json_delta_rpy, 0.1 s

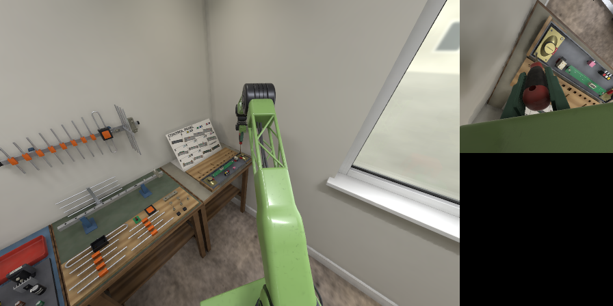R 1032 -218 155, 0 -1 -100, -99 15 0, 32. Base. Camera 24 170 760, 79 -23 -56, -28 -96 0

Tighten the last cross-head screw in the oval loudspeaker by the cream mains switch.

{"arm": {"rotation": {"roll": 0.0, "pitch": 0.0, "yaw": -5.7}, "grip": 0.00}}
